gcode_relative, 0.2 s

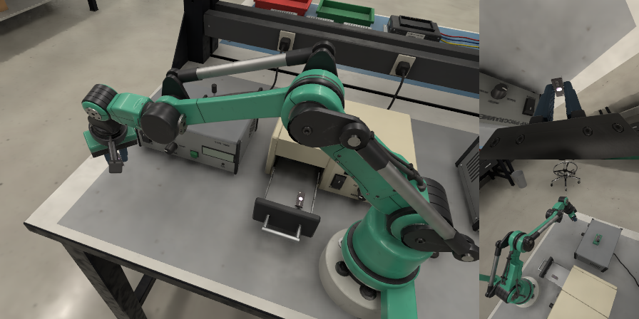R 494 -36 78, 26 -22 -94, 65 76 0, 15. Camera 167 282 504, 17 -68 -72, -95 -31 7

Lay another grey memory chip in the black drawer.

G91 G1 X-22.0 Y-2.9 Z12.7 A0.0 B-0.1 C-3.3 S10.8
